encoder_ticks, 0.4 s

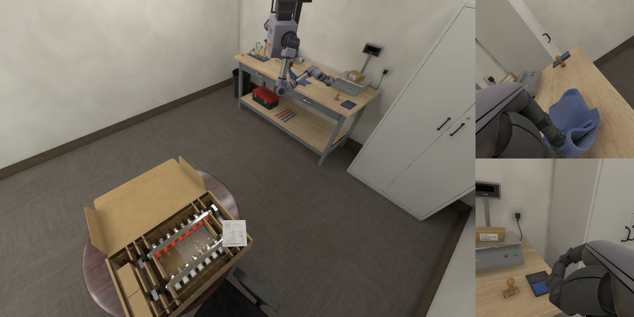R joints -14 15 139 26 -67 30, 425 -220 448, 24 50 -83, 97 -13 20, 0, tips 33 78 94, 26 110 121, 5 40 64, -11 37 59, -27 36 54. L joints -43 75 92 161 -31 -113, 284 466 268, 20 -18 -96, -71 65 -27, 0, tips 11 -38 125, 21 -50 125, 5 -45 63, -12 -43 56, -28 -40 51. Torso joints 697. Base. Camera -455 -1856 1338, 4 66 -75, 100 -5 1
1889,2221,3627,2340,1288,2392,0,33,78,94,26,110,121,5,40,64,-11,37,59,-27,36,54,1555,2901,3092,3875,1698,758,0,11,-38,125,21,-50,125,5,-45,63,-12,-43,56,-28,-40,51,697,0,0,2048

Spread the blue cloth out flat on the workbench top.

1890,2220,3627,2340,1288,2391,0,33,78,94,26,111,121,5,40,63,-11,37,59,-27,36,54,1667,2734,2872,3800,1484,691,0,17,-55,119,20,-34,119,5,-44,63,-12,-43,56,-27,-39,51,697,0,0,2048
